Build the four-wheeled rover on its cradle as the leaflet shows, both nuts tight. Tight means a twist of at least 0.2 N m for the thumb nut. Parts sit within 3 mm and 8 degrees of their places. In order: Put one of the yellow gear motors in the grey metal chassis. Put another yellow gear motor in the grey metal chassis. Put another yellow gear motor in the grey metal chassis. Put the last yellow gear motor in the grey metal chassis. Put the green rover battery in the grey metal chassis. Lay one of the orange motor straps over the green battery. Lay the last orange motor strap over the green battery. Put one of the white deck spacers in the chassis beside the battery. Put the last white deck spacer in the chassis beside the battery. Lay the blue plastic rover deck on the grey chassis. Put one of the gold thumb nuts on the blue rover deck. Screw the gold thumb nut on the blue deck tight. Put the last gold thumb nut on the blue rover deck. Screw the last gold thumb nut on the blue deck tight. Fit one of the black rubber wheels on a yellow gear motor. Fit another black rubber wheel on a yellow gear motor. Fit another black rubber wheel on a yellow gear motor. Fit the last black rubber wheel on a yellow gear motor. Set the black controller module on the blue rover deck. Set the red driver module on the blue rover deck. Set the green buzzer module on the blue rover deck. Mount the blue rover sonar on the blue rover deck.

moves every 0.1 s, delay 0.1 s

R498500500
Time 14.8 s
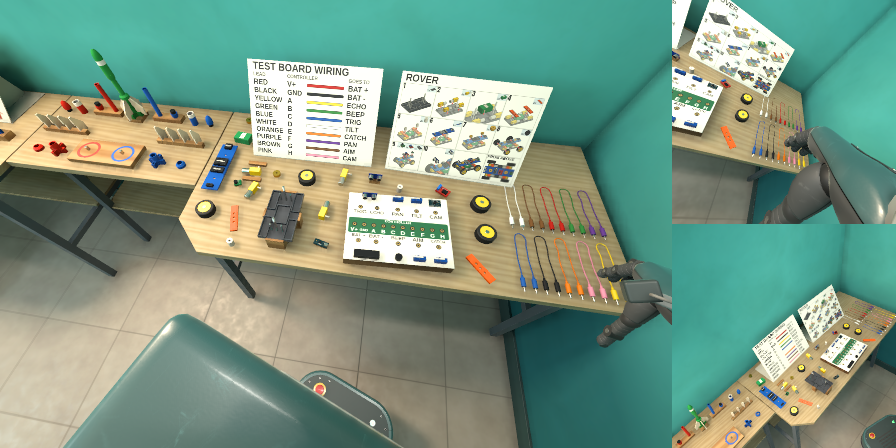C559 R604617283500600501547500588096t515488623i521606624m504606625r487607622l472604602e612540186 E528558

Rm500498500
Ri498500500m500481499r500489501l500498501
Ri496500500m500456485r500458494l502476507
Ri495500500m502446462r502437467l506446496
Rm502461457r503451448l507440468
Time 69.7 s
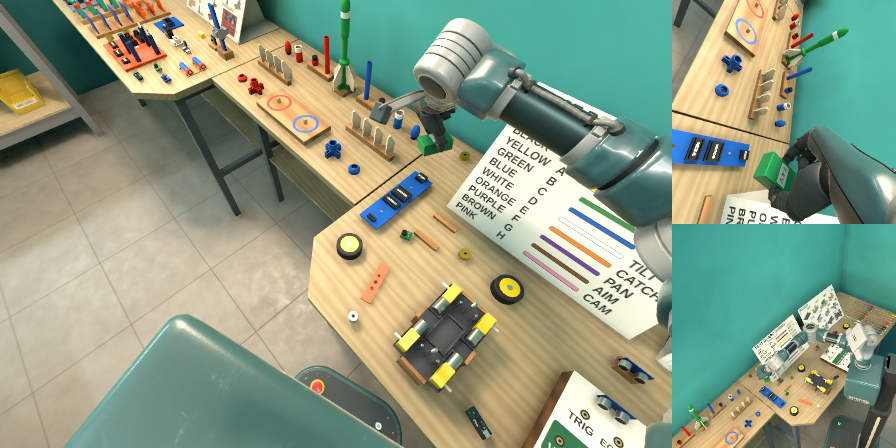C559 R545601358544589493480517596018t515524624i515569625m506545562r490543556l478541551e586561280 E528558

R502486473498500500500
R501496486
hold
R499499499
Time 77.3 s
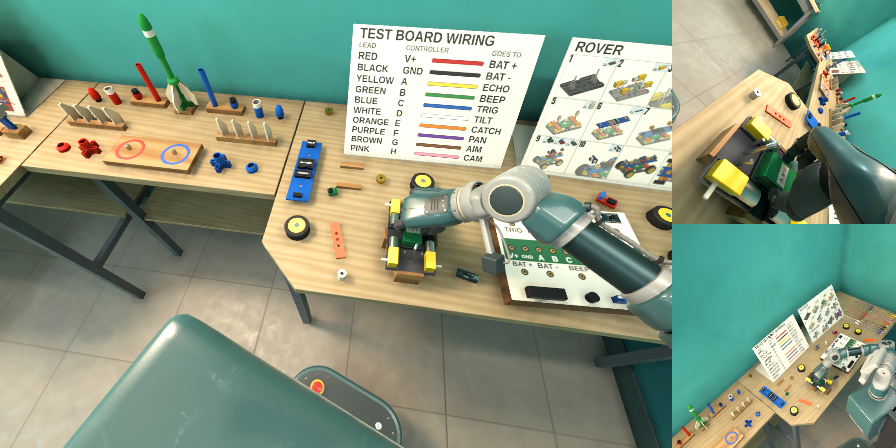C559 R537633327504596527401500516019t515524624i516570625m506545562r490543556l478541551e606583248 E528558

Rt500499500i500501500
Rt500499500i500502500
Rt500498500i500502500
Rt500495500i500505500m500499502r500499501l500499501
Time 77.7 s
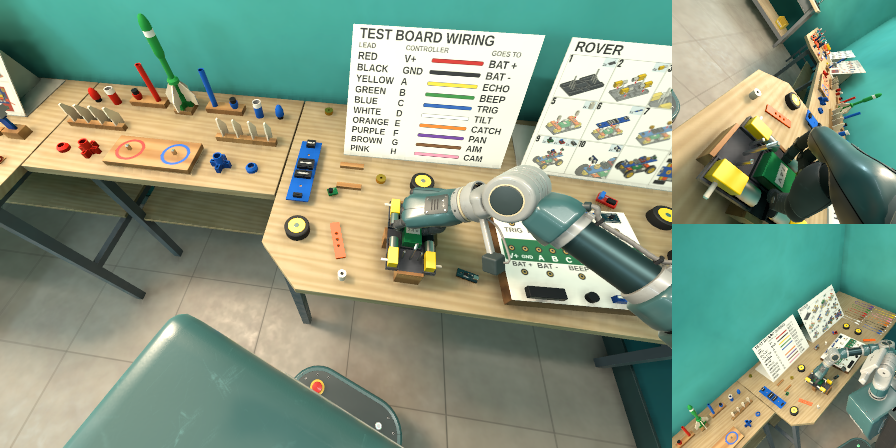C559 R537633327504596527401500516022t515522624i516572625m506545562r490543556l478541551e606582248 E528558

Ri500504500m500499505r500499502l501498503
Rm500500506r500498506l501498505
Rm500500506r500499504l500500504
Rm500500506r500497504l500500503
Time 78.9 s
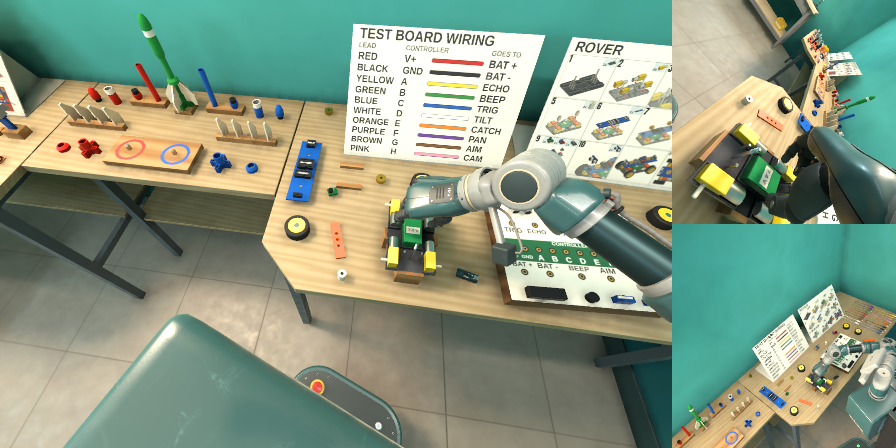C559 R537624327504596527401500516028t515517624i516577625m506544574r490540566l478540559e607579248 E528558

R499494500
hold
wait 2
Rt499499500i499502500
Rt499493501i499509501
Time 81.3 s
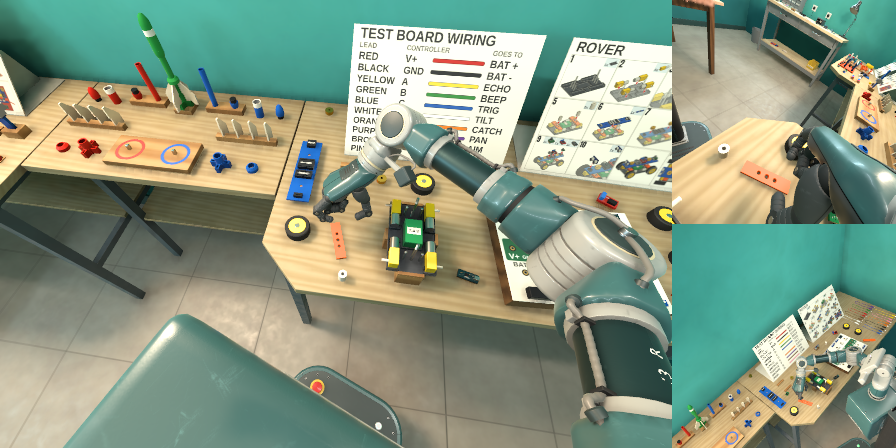C559 R499636332504597476401500486027t516517607i516574608m506544574r490540566l478540559e568584285 E528558

R501507497i501497498
R501502499t501506498i501492497m500500498r500500498l500500498
Rt501501500i500499500m500500501r500500501l500499500
R499500500500500499500t500504499i500497499m500500499r500500499
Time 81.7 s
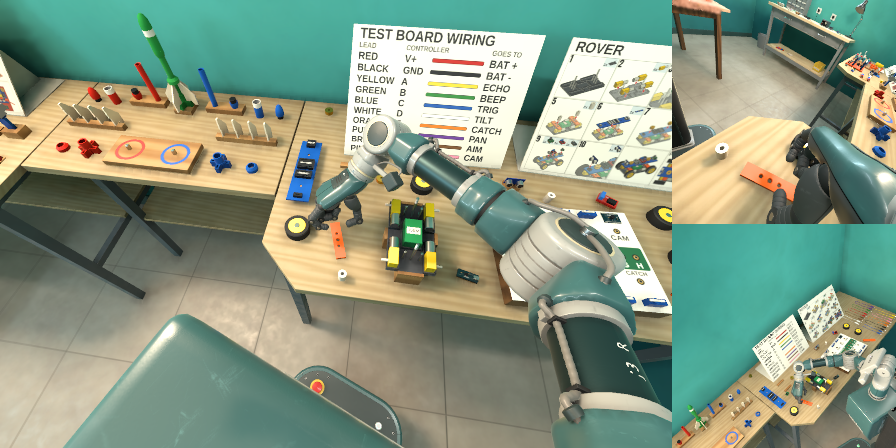C559 R497641332504596473401500484021t516521606i517570607m506544573r490540565l479540559e565586286 E528558

Rt500499500i499503501m500500501r500500501
R500500499
R500505498m500500501
R500512497i500501500
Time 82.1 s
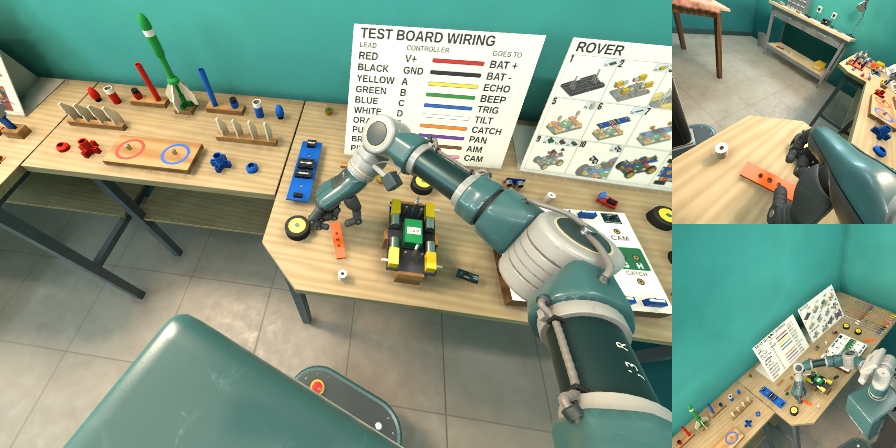C559 R497641332505596473401500484020t516522606i517571607m506544574r490540566l479539559e564586286 E528558

R501518495
R501519494e500507497
R501515495
R500509497
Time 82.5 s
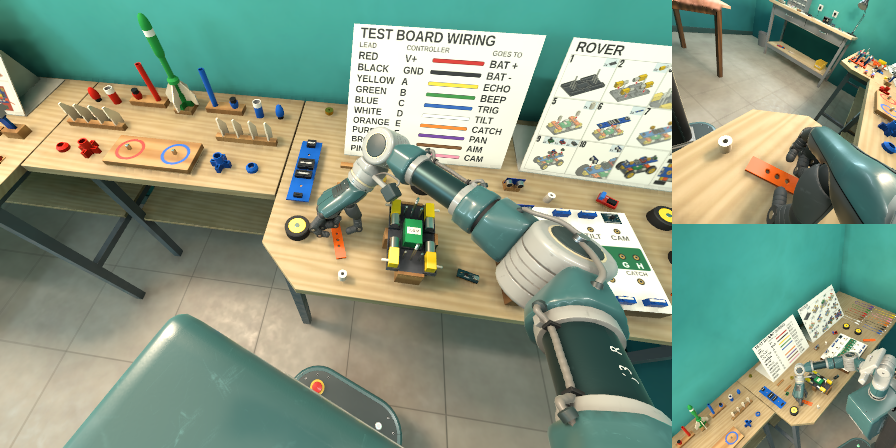C559 R497648330505596473401500484021t516521606i517572607m506544574r490540566l479539559e564589285 E528558

R499505498
hold
hold
hold
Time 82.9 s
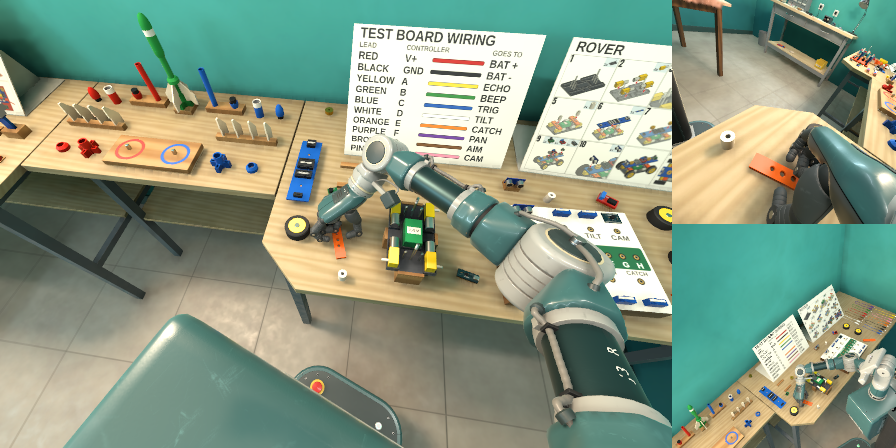C559 R497650329505596473401500484021t516521606i517572607m506544574r490540566l479539559e564590284 E528558

hold
hold
R501499499
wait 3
R499501499
R499502499
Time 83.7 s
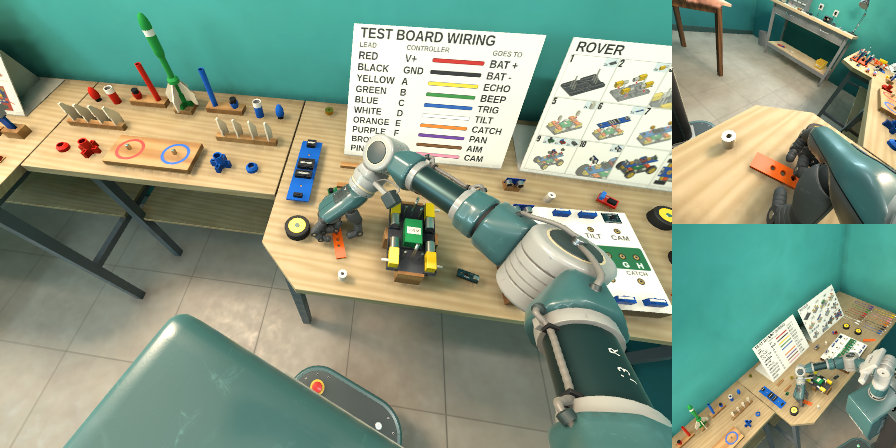C559 R498650329505596473401500484021t516521606i517572607m506544574r490540566l479539559e565590284 E528558

R498503499500500501500
R498504500
R499504500
R499500499
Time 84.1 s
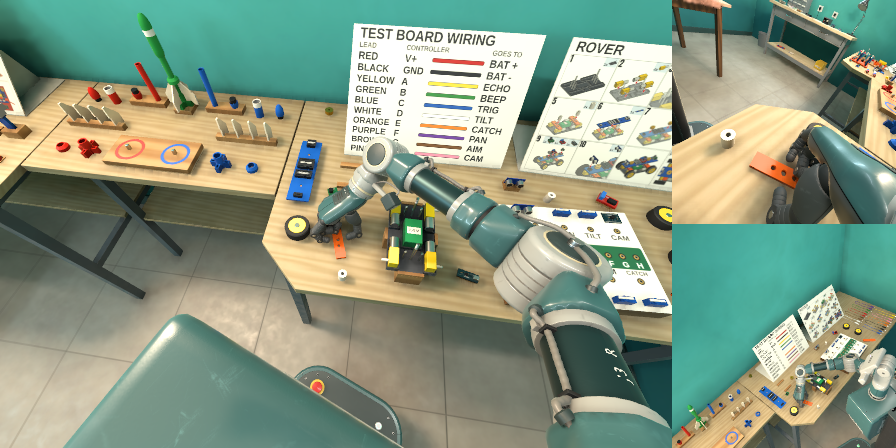C559 R497651329504596473401499484021t517521606i517572607m506544574r490540566l479539559e564591284 E528558

R500499499
Rt500501501
hold
hold
hold
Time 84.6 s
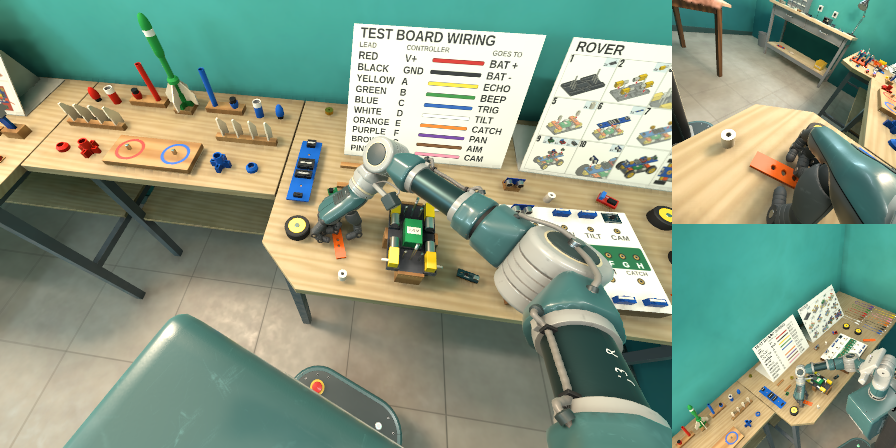C559 R498651329504596473401500484021t517522607i517572607m506544574r490540566l479539559e564591284 E528558

Rt500502500i500499500
Rt500505500i500495500
hold
Ri501495501
Rt501502500i501495501
Ri501495500
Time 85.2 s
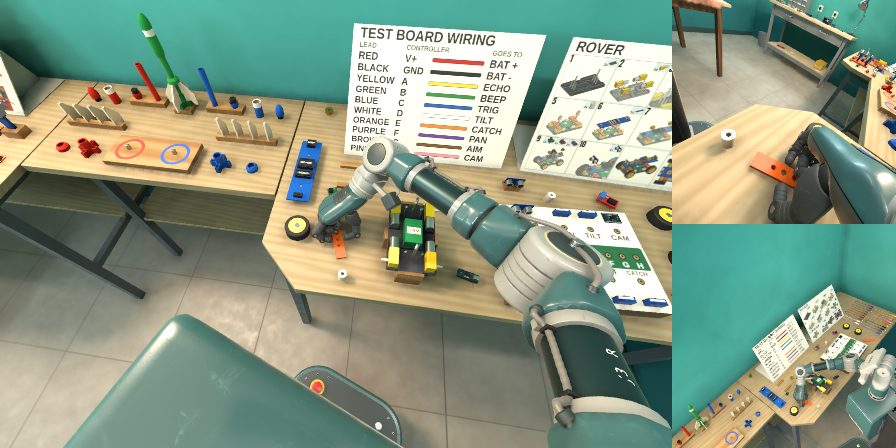C559 R498651329504596473401500484014t517526607i517567608m506544574r490540566l479539559e564591284 E528558

Rt500502500i500494500
Rt500503500i500495500
Rt500500499i500499499
Rt500502499i501497498m500500499r500500499
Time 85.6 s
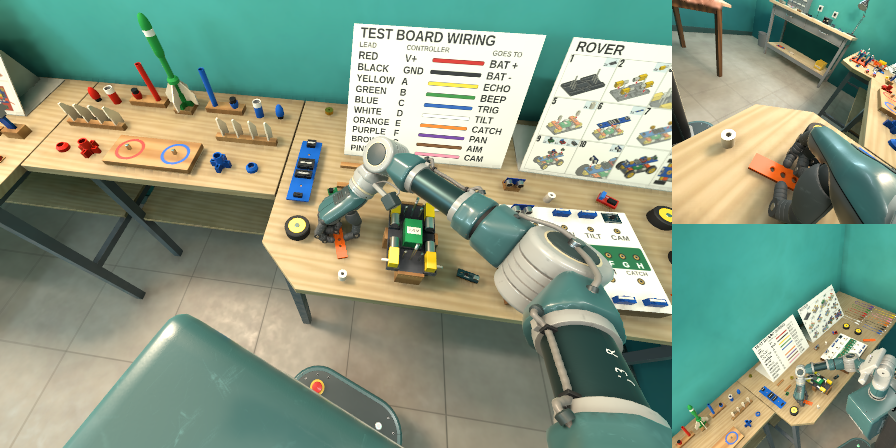C559 R498651329504596473401500484009t517528607i518561609m506544574r490540566l479539559e564591284 E528558

Rt500505498i501495497m500500497r500500497l500501498
Rt500506498i501494497l501500497
Rm500500497r500500497l501501497
Ri501493496m500500497r500500497l501501497
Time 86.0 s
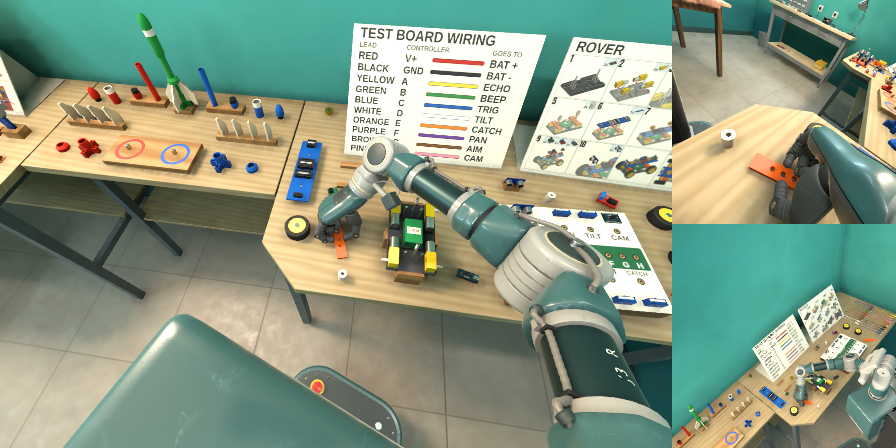C559 R498651329504596473401500484009t518529607i518562608m506544572r490540563l479539557e564591284 E528558

Rm500500497r500500497
Rm500500497r500500497l500500498
hold
Rm500500497r499501497l500500498
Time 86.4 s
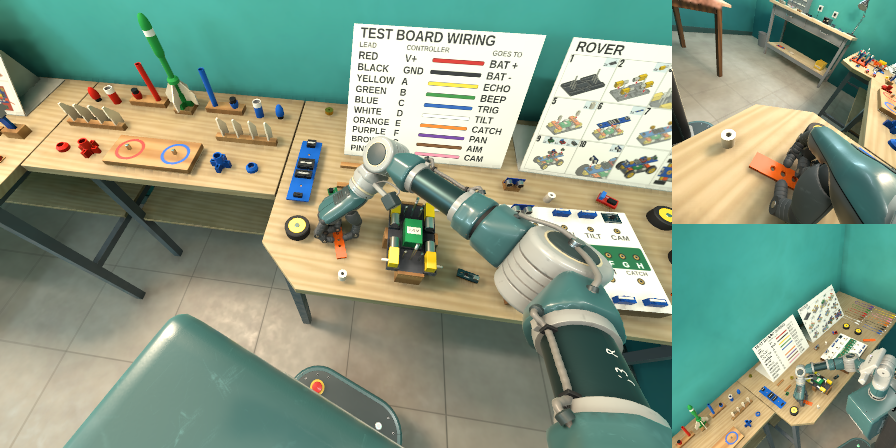C559 R498651329504596473401500484008t518530607i518562608m506544567r491540560l479540554e564591284 E528558

R499495499
R500487499500501500500m500500497l500501498
R504474491500512500500
R510463480500524500500m500501498r500501499l500501499
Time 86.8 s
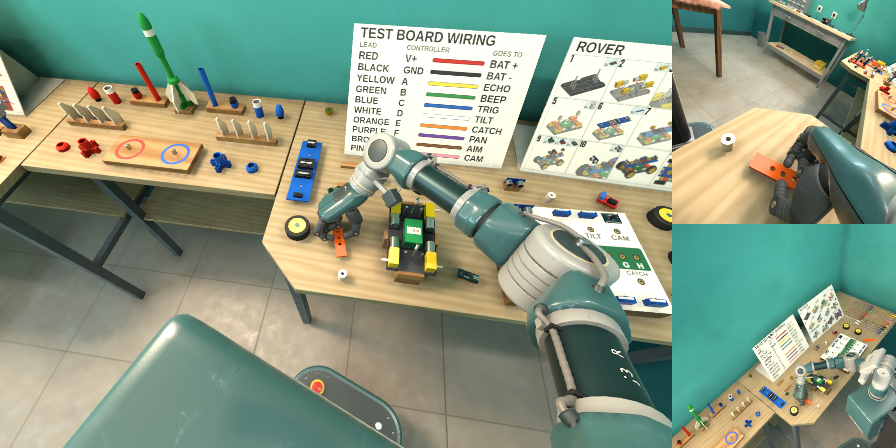C559 R498647329503596473401500486008t518530607i518562608m506544564r490541557l479541552e565590284 E528558

R517459473500532500500e562486466
R522462474500536500500e560481461
R525467480499537500500r500502499
R528469488499538501500
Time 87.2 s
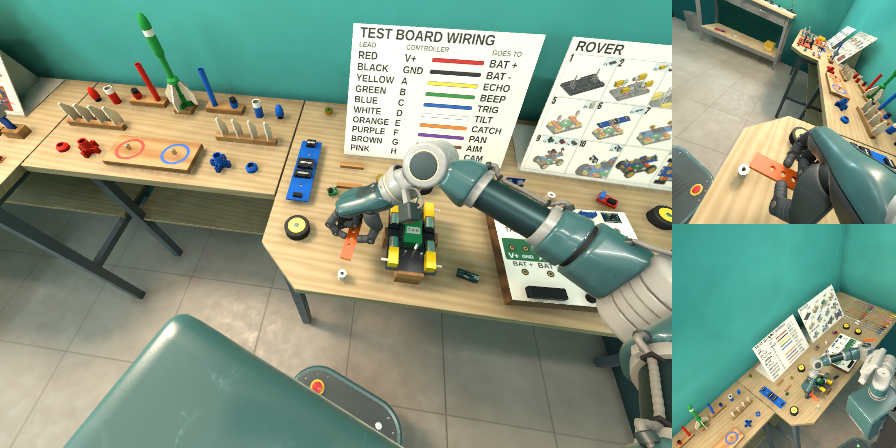C559 R505631319491596475406500534009t518530607i518562608m506545563r490542556l478541551e589584271 E528558

R530472497499538501500
R531476505499537500500
R531480513499537500500
R532483519500537500500
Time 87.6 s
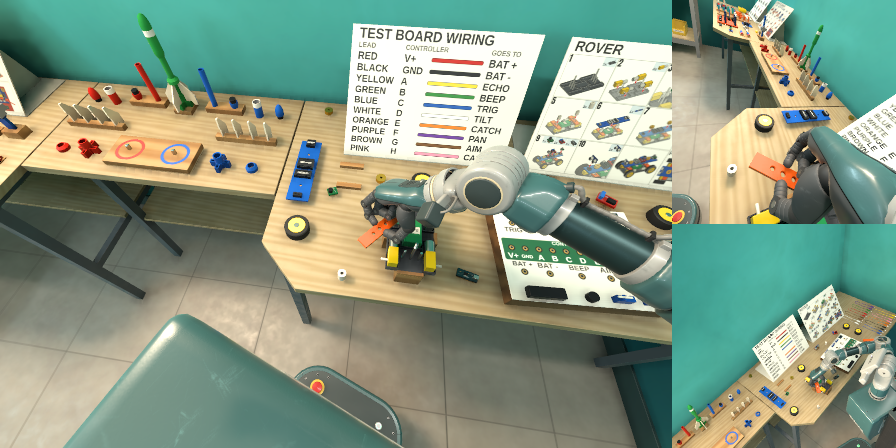C559 R518620320478596483438499578009t518530607i518562608m506545563r490543556l478541551e605576256 E528558

R533487526500538500500
R532490531499538500500
R529500533499535499500
R524512532500530499500e494508508
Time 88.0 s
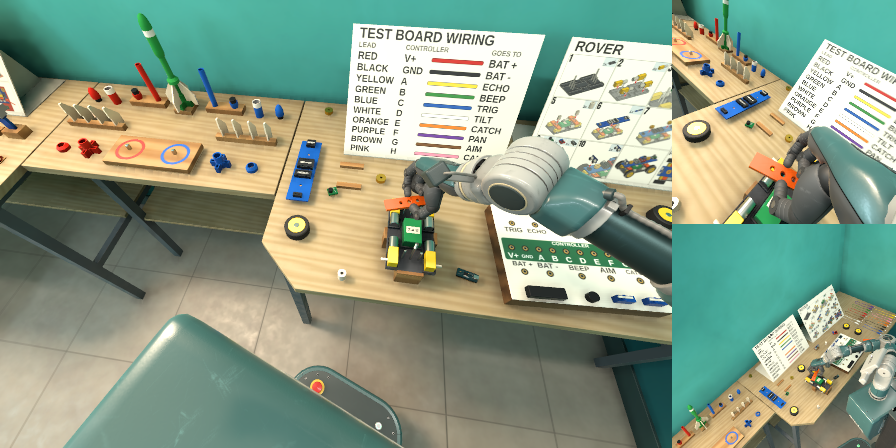C559 R533615332472596497489500599009t518530607i518562608m506545563r490543556l478541551e608573250 E528558

R515518522500520499500e494509507
R506515509500509499500
R500509501
hold
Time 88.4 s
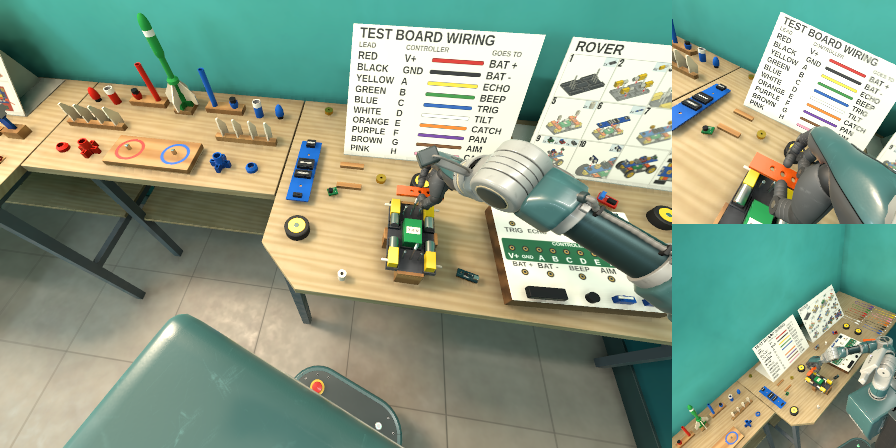C559 R539621340472596504513499599009t518530607i518562608m506545563r490543556l478541551e606576252 E528558

hold
R498500500
hold
R498500500
R498500500
R498500500
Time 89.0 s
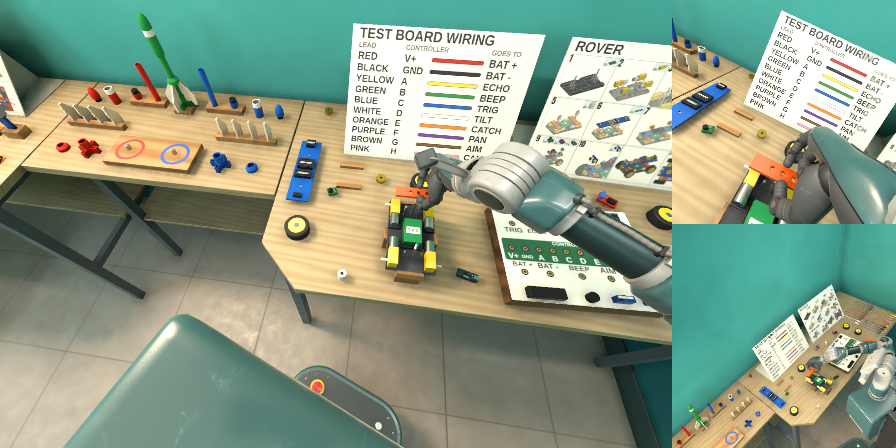C559 R538621340473596504512499599009t518530607i518562608m506545563r490543556l478541551e606577253 E528558

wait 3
R499502499498500500500
R500504499497500500500
R499505499
R499505499
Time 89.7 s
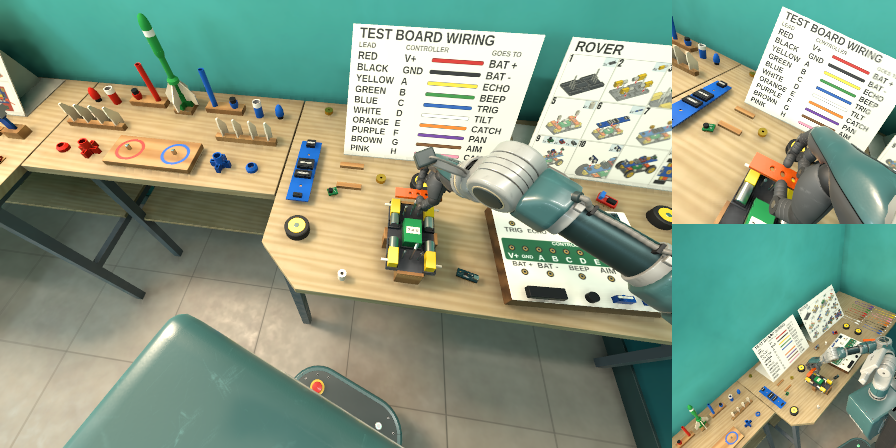C559 R538622340473596502512502599009t518530607i518562608m506545563r490543556l478541551e606577253 E528558

R499505499
R499505500
R499506500
R499506499
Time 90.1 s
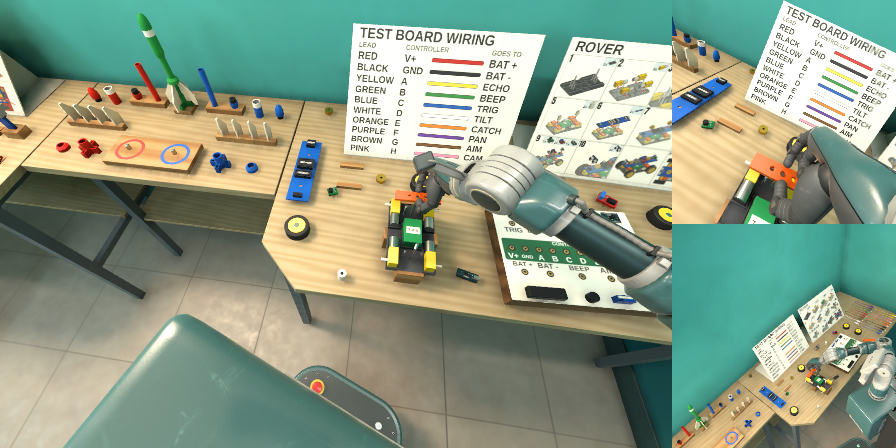C559 R538624340473596501513502599009t518530607i518562608m506545563r490543556l478541551e605578253 E528558

R499505499
R499504500
R499505500
R499505500
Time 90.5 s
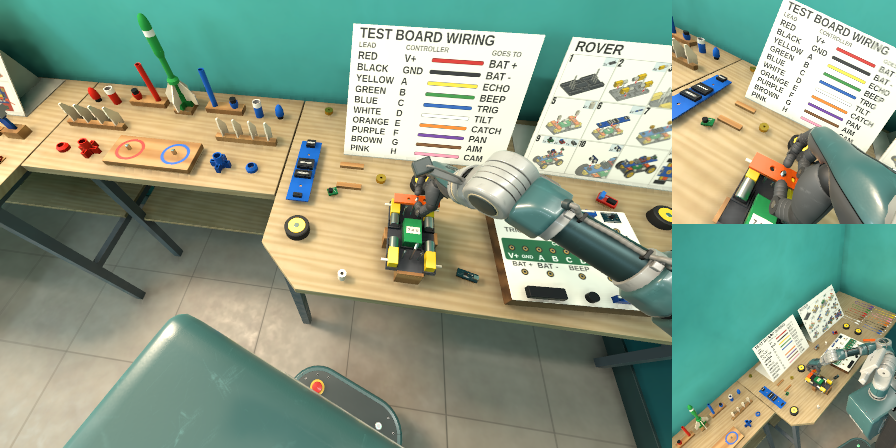C559 R538627340473596501512502599009t518530607i518562608m506545563r490543556l478541551e605579253 E528558

R499505500
R498505499
R498505499
R499504500
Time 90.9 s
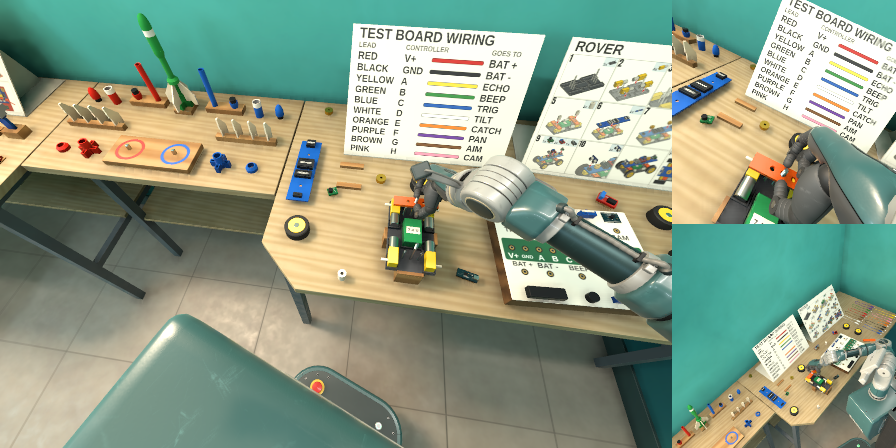C559 R538629340473596501512502599009t518530607i518562608m506545563r490543556l478541551e605581252 E528558

R499504500
R499505500t499505496i501493497
R499505500
R499505499
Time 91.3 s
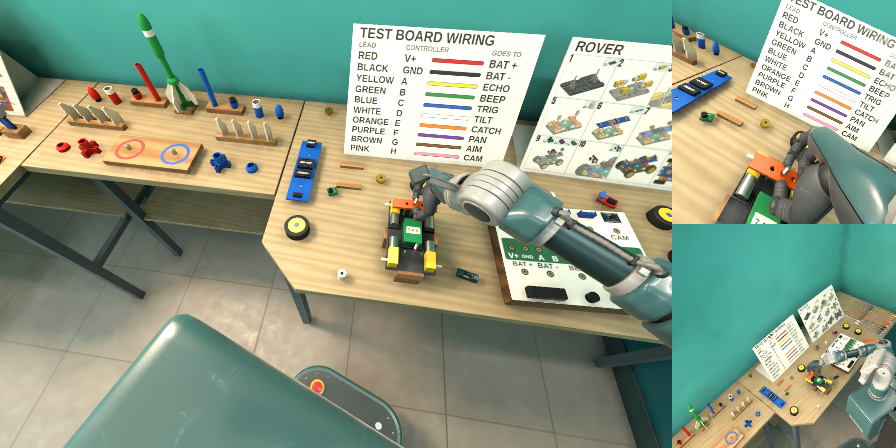C559 R538631340473596501512502599009t518530607i518562608m506545563r490543556l478541551e604582252 E528558

R499505499
R499506500
R499505500
R499504500
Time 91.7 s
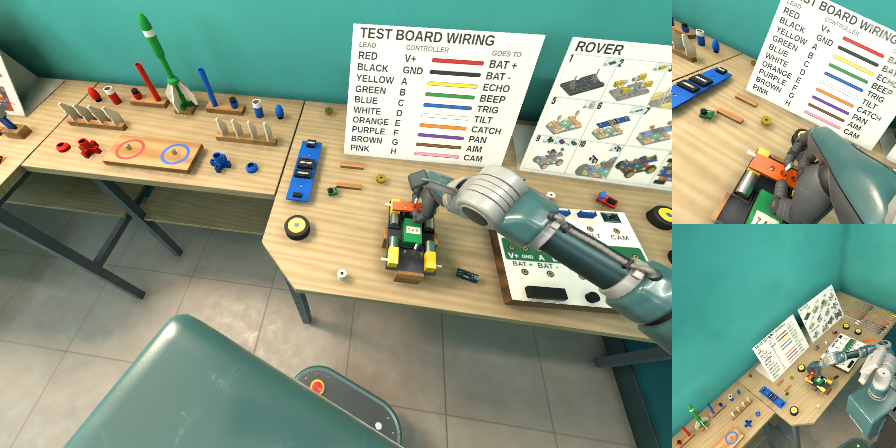C559 R539634340473596501513502599009t517530606i518563608m506545563r490543556l478541551e604583252 E528558

hold
hold
Rt499504498
Rt500502499i501497499
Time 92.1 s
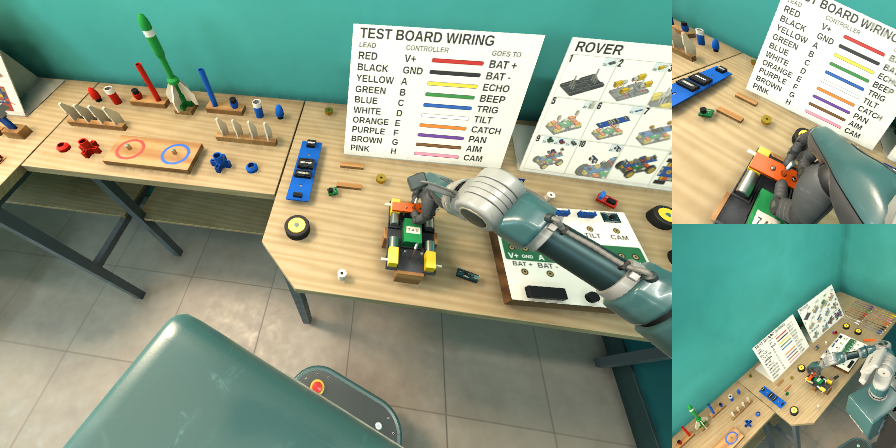C559 R539635340473596502512502599009t517530607i518563608m506545563r490543556l478541551e604584252 E528558

Rt500500499i500500501
Rt500499500i500501500
Rt500498500i500502500
Rt500497500i500503499
Rt499496500i499504500
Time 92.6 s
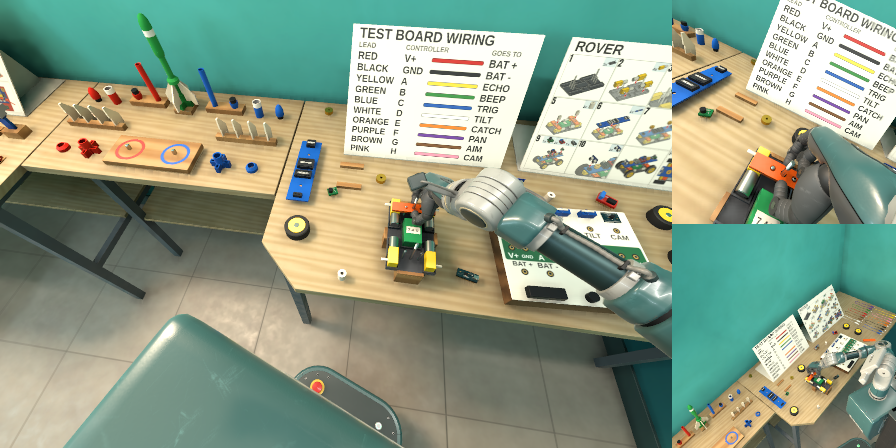C559 R539635340473596502513502599010t518529606i518564608m506545563r490543556l478541551e604584252 E528558

Rt499491501i499508500m500499505r500499502l501498502
Rt498491501i499506500m500499506r500498506l500498505
Rt499492500m500500506r500499504l500498505
Rt499494500m500500506r500497504
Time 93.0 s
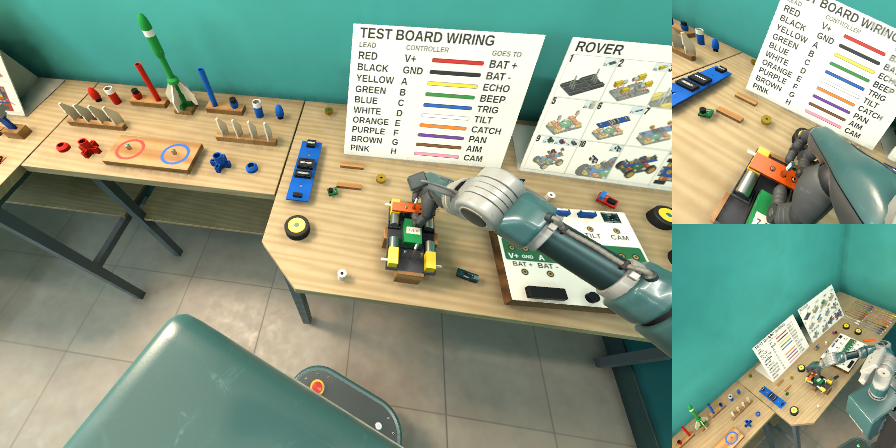C559 R539635340473596501513502599020t517522606i517571608m506544567r490542558l479540553e604583252 E528558

Rm500500505r500498504l501500502
Rt499496501m500500504l501500502
R498497498
R498490498r500500502l500500502e503492501
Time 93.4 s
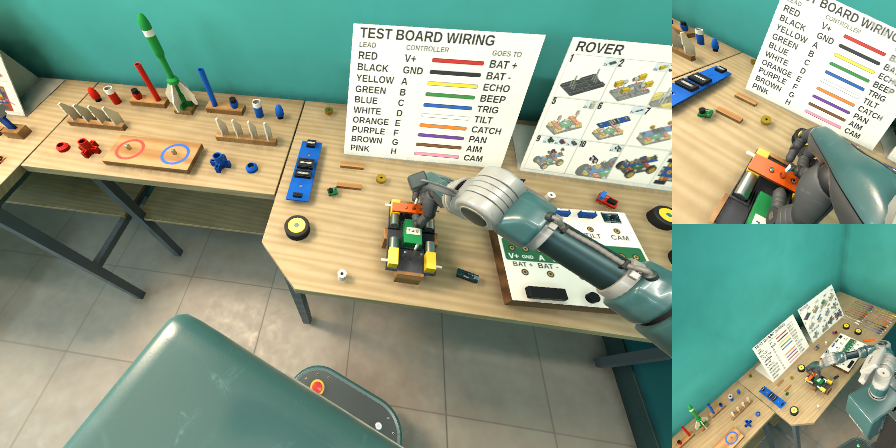C559 R539635340473596501513502599023t517520606i517572608m506544573r490539564l479539557e604583252 E528558

R509479494500501500500t500497500
R527469489500504500500t501503500r500501501
R544471482500507500500t501504500
R554480477500509500500t500504500
